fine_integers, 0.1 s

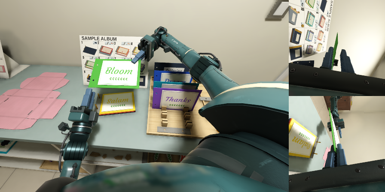R 512 -296 234, -23 92 -31, -29 24 93, 3. L 499 -75 171, 72 -58 38, -30 24 92, 20. Base. Head -36 44. Camera 96 -48 486, 58 -42 -70, -59 -81 0
51193,-29558,23380,5958,-24625,-18393,330,49915,-7462,17092,10956,5263,7894,1953,0,0,0,-6268,7684

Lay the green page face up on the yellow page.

51176,-29555,23383,5958,-24608,-18422,31,50125,-7589,17186,10922,5336,7843,1954,-25,-11,-2,-6260,7683
